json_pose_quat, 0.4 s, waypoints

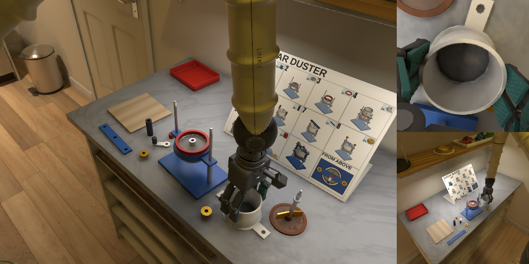R 432 -603 51, 0 0 -100, -87 50 0, 86. Base. Camera -46 -654 680, 72 25 -65, 33 -94 0
{"arm": {"position": [0.432, -0.603, 0.051], "rotation": [0.002, -0.500, 0.866, 0.000], "gripper": 0.086}, "base": [0.000, 0.000, 0.000]}

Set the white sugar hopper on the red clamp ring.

{"arm": {"position": [0.437, -0.595, 0.208], "rotation": [-0.001, -0.497, 0.868, 0.000], "gripper": 0.077}}
